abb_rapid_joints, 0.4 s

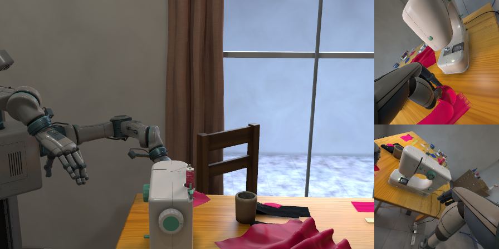R joints 158 -1 24 75 11 -56 8, 599 0 1029, 0 0 -100, 88 48 0, 93, tips 15 -10 122, 21 103 119, 4 105 123, -13 105 119, -28 101 98. L joints 112 89 77 110 -85 -67 43, 552 389 838, 11 0 -99, -99 1 -11, 0, tips 17 -44 118, 23 -55 121, 4 -48 122, -12 -48 120, -28 -50 106. Torso joints 611. Camera 1686 -515 1488, -73 63 -26, 66 75 0
T_ROB_R: MoveAbsJ [158.5,-0.7,23.7,75.1,11.4,-56.0,7.6], vmax, fine, tool0;
T_ROB_R: g_MoveTo 93.1;
T_ROB_R: Set_thumb [14.8,-9.7,122.0];
T_ROB_R: Set_index [21.3,103.4,119.1];
T_ROB_R: Set_middle [3.9,105.1,122.9];
T_ROB_R: Set_ring [-12.6,105.4,119.5];
T_ROB_R: Set_little [-28.4,101.5,98.4];
T_ROB_L: MoveAbsJ [111.5,89.0,76.8,109.7,-85.0,-67.3,42.5], vmax, fine, tool0;
T_ROB_L: g_MoveTo 0.0;
T_ROB_L: Set_thumb [16.7,-43.7,117.5];
T_ROB_L: Set_index [23.4,-54.9,121.1];
T_ROB_L: Set_middle [3.7,-48.5,121.9];
T_ROB_L: Set_ring [-12.1,-47.9,119.8];
T_ROB_L: Set_little [-27.8,-50.2,106.2];
Set_torso [611.5];

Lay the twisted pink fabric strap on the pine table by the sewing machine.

T_ROB_L: MoveAbsJ [109.9,87.3,74.5,112.4,-88.5,-66.3,47.8], vmax, fine, tool0;
T_ROB_L: g_MoveTo 0.2;
T_ROB_L: Set_thumb [18.3,-61.7,108.4];
T_ROB_L: Set_index [19.3,-35.9,112.5];
T_ROB_L: Set_middle [4.7,-41.8,118.4];
T_ROB_L: Set_little [-27.8,-50.1,106.5];
